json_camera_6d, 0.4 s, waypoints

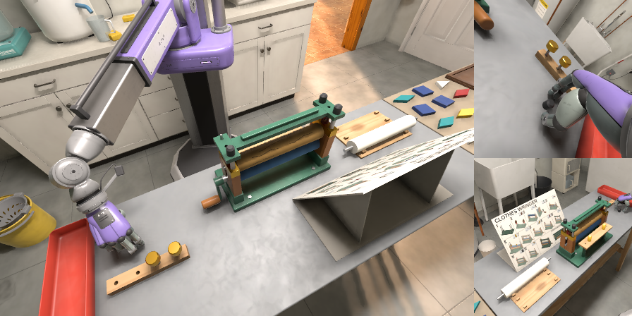R -284 217 586, 7 64 76, 64 55 -53, 40, tips 15 20 122, 24 75 123, 6 75 123, -8 31 78, -18 32 70. Base. Camera 586, -7 -65 -76
{"arm": {"position": [-0.284, 0.217, 0.586], "rotation": [0.762, -0.530, 0.374, 0.644, 0.554, -0.528], "gripper": 0.040, "thumb": [0.015, 0.020, 0.122], "index": [0.024, 0.075, 0.123], "middle": [0.006, 0.075, 0.123], "ring": [-0.008, 0.031, 0.078], "little": [-0.018, 0.032, 0.070]}, "base": [0.000, 0.000, 0.000]}

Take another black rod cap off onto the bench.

{"arm": {"position": [-0.285, 0.202, 0.567], "rotation": [0.762, -0.530, 0.374, 0.644, 0.554, -0.528], "gripper": 0.041, "thumb": [0.015, 0.019, 0.122], "index": [0.024, 0.076, 0.123], "middle": [0.006, 0.076, 0.123], "ring": [-0.008, 0.031, 0.078], "little": [-0.018, 0.032, 0.071]}, "base": [0.000, 0.000, 0.000]}
